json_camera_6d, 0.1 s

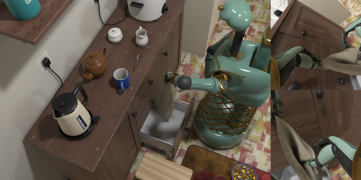R 288 -12 1881, -71 66 25, -48 -71 51, 39, tips 13 13 105, 18 65 106, 4 66 105. L 197 -52 1754, -29 51 81, 18 86 -47, 0, tips 12 -32 106, 18 -42 105, 4 -40 106. Camera 2068, -10 -54 -84
{"right": {"position": [0.288, -0.012, 1.881], "rotation": [-0.518, -0.243, -0.820, -0.480, -0.711, 0.514], "gripper": 0.039, "thumb": [0.013, 0.013, 0.105], "index": [0.018, 0.065, 0.106], "middle": [0.004, 0.066, 0.105]}, "left": {"position": [0.197, -0.052, 1.754], "rotation": [0.939, -0.013, 0.345, 0.185, 0.862, -0.471], "gripper": 0.000, "thumb": [0.012, -0.032, 0.106], "index": [0.018, -0.042, 0.105], "middle": [0.004, -0.040, 0.106]}}

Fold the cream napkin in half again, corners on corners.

{"right": {"position": [0.281, -0.005, 1.883], "rotation": [-0.519, -0.243, -0.820, -0.481, -0.710, 0.515], "gripper": 0.040, "thumb": [0.013, 0.013, 0.105], "index": [0.018, 0.065, 0.106], "middle": [0.004, 0.066, 0.105]}, "left": {"position": [0.197, -0.052, 1.754], "rotation": [0.939, -0.013, 0.344, 0.185, 0.862, -0.471], "gripper": 0.000, "thumb": [0.014, -0.050, 0.101], "index": [0.017, -0.032, 0.101], "middle": [0.004, -0.034, 0.103]}}
